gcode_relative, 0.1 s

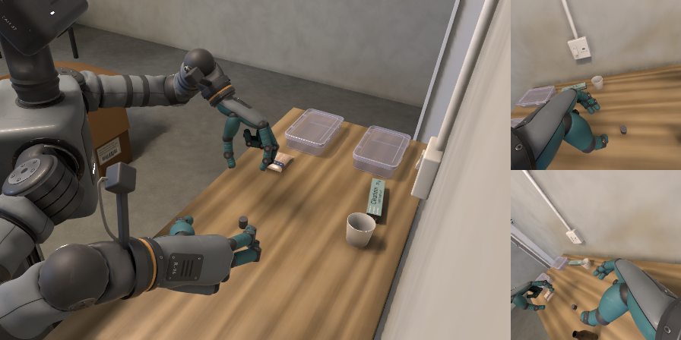R 302 -331 937, 36 82 -44, 89 -45 -11, 75, tips 15 2 124, 24 92 126, 7 92 125, -10 40 66, -21 39 60. L 417 -87 872, -9 -39 -92, -90 42 -9, 50, tips 15 -14 124, 24 -79 126, 6 -80 125, -10 -40 66, -21 -39 60. Camera 214 -754 1346, 26 78 -58, 96 -28 4

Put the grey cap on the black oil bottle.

T1 G91 G1 X-0.9 Y3.4 Z-8.8 A-0.7 B-0.3 C3.8 S75.3
T2 G91 G1 X-3.1 Y-6.3 Z-3.1 A2.0 B-0.5 C-1.1 S50.5
